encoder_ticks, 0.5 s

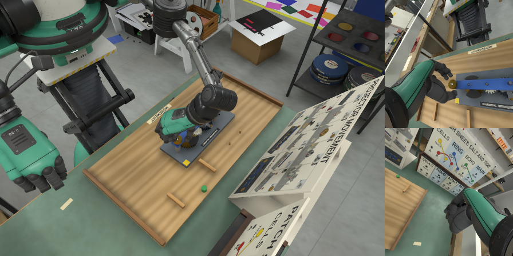R joints 93 66 -67 107 -108 82 -141, 531 -280 262, 0 0 -100, 100 0 0, 0, tips 21 44 80, 17 48 124, 6 44 75, -10 40 66, -22 38 59. L joints 90 -1 -85 28 116 -105 -115, 533 12 104, 0 0 -100, 84 54 0, 37, tips 16 -19 124, 24 -72 125, 7 -71 125, -10 -40 66, -22 -39 59. Torso joints 275. Base. Camera 875 -282 724, -43 44 -79, 71 70 1
3105,2804,1288,3270,818,2977,446,0,21,44,80,17,48,124,6,44,75,-10,40,66,-22,38,59,3076,2040,1084,2367,3371,849,740,37,16,-19,124,24,-72,125,7,-71,125,-10,-40,66,-22,-39,59,275,0,0,2048

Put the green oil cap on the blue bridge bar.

3105,2803,1288,3270,817,2977,446,0,21,44,80,17,47,125,6,44,75,-10,40,66,-22,38,60,3086,2114,1076,2453,3424,989,958,34,15,-22,124,24,-72,125,7,-72,125,-10,-40,66,-21,-40,58,276,0,0,2048
